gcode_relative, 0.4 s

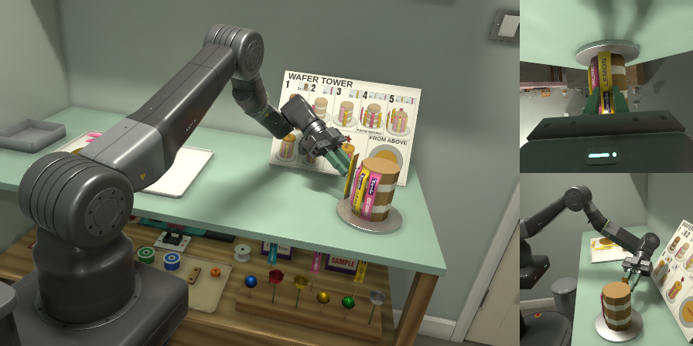R 676 -285 99, -38 -81 -44, 91 -42 0, 23. Base. Camera -304 -429 561, 82 33 -46, 41 -91 9

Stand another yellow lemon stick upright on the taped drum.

G91 G1 X-3.0 Y-14.4 Z-5.4 A-0.7 B0.5 C0.2 S18.3
